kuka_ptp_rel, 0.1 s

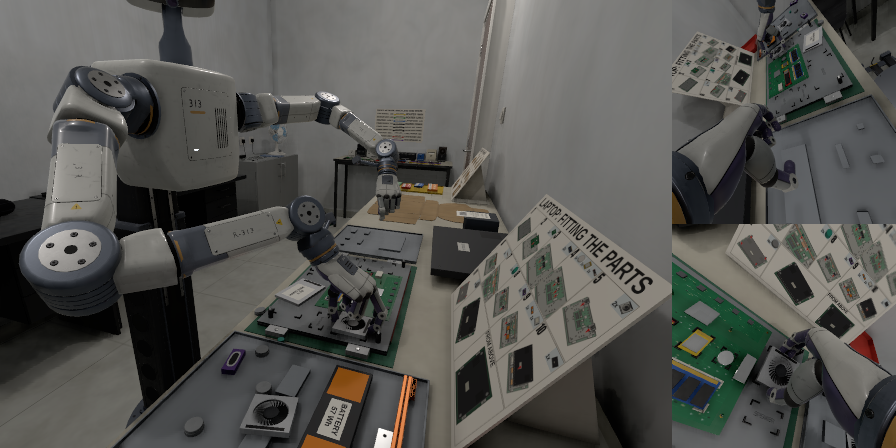R joints 41 37 -61 107 22 -76 59, 548 -139 16, -1 0 -100, 100 1 -1, 59, tips 16 10 124, 24 84 126, 6 84 125, -10 43 56, -22 41 51. L joints 107 67 -132 96 -46 45 107, 495 323 91, 0 0 -100, -27 96 0, 34, tips 15 -13 109, 15 -80 110, 6 -44 75, -10 -40 66, -21 -39 60. Torso joints 711. Base. Camera 693 -665 380, -32 90 -30, 94 34 3

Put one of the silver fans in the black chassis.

R: GRIP(44.9)
L: GRIP(33.4)
